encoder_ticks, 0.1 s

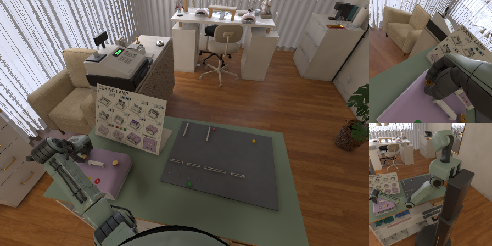R joints -40 31 84 -27 -87 41, 648 373 110, 3 1 -100, 99 -11 3, 17, tips 19 38 148, 31 74 149, 8 74 149, -14 51 68. Torso joints 664. Base. Camera 109 -13 816, 69 -11 -72, -16 -99 0
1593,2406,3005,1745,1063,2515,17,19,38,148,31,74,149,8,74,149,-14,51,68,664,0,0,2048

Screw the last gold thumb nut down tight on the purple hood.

1560,2462,2905,1643,980,2727,2,20,48,145,30,68,148,8,68,147,-14,51,68,664,0,0,2048
